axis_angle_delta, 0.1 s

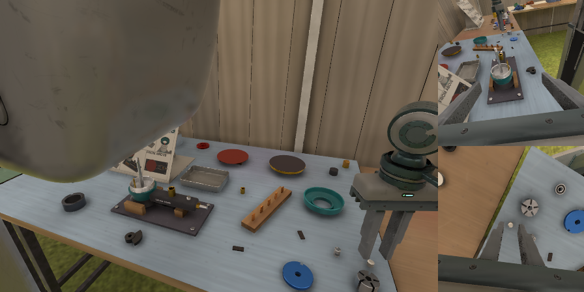R 314 -379 45, -1 0 -100, -34 94 0, 30. L 272 306 130, 0 -91 -41, -100 0 0, 128. Base. Camera -105 -228 431, 83 36 -42, 38 -92 -2

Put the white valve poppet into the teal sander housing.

right position: 0.0 0.0 -1.1; rotation: -0.04 -1.00 0.00 0.6; gripper: 2.3
left position: 0.0 0.0 0.0
base: 0.0 0.0 0.0
